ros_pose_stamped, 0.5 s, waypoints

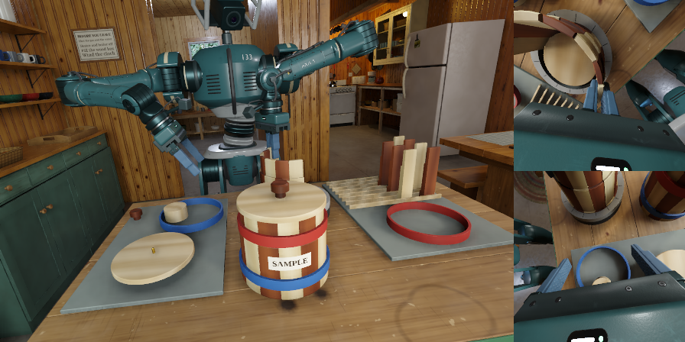R 441 -118 171, -1 55 -84, 100 1 0, 110. L 375 97 157, 0 0 -100, -90 -43 0, 8. Base. Camera 1155 -17 372, -95 7 -32, 10 99 -8
right_pose: {position: {x: 0.4415, y: -0.1184, z: 0.1709}, orientation: {x: -0.676, y: -0.680, z: -0.200, w: 0.203}}
right_gripper: {position: 0.1100}
left_pose: {position: {x: 0.3746, y: 0.0968, z: 0.1572}, orientation: {x: -0.847, y: 0.532, z: 0.001, w: 0.001}}
left_gripper: {position: 0.0080}
base: {forward: 0.0000, left: 0.0000, turn_left: 0.000}

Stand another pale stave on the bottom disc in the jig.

right_pose: {position: {x: 0.4414, y: -0.1184, z: 0.1709}, orientation: {x: -0.676, y: -0.680, z: -0.200, w: 0.203}}
left_pose: {position: {x: 0.3740, y: 0.0976, z: 0.1551}, orientation: {x: -0.847, y: 0.532, z: 0.001, w: 0.001}}
left_gripper: {position: 0.0000}
base: {forward: 0.0000, left: -0.0002, turn_left: 0.000}
